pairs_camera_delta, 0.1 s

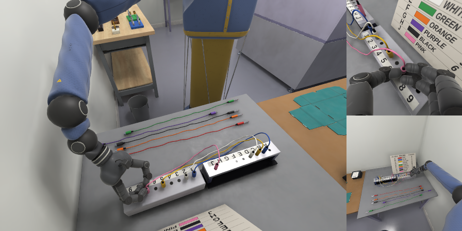R -99 259 546, 62 70 35, -40 67 -63, 1, tips 0 -17 159, 15 11 158, -15 2 156. Base. Camera 652, -5 -68 -73

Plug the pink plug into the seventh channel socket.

position x=-2 y=+3 z=+6 rotation rx=+0.3 ry=-0.2 rz=+0.2 grip=-1 thumb thumb_x=+0 thumb_y=+11 thumb_z=-7 index index_x=+0 index_y=-10 index_z=-2 middle middle_x=+0 middle_y=+0 middle_z=+0 | base forward=+0 left=+0 turn_left=+0.0
